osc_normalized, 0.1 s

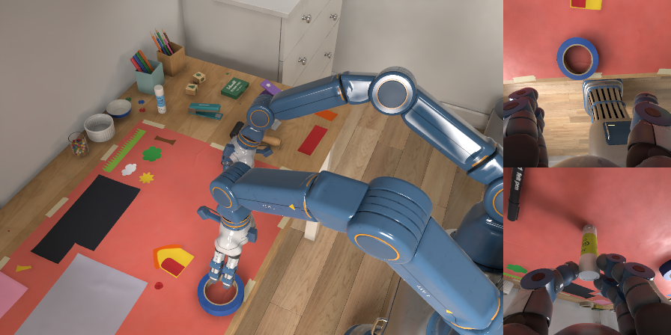R 676 -91 853, 30 27 -91, -69 73 -1, 18, tips 0 -21 115, 14 20 117, -16 20 117. L 525 164 929, 0 0 -100, 0 -100 0, 115, tips 0 72 116, 15 -71 117, -15 -71 117. Camera 251 677 1821, 29 -62 -73, -90 -43 1

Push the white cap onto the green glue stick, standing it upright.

[0.003, 0.000, 0.019, 0.000, 0.000, 0.000, 0.94, 0.000, 0.000, 0.000, 0.000, 0.000, 0.000, 0.000, 0.000, 0.000, 0.000, 0.000, 0.000, 0.000, 0.000, 0.000, -1.00, 0.000, 0.000, 0.000, 0.000, 0.000, 0.000, 0.000, 0.000, 0.000]
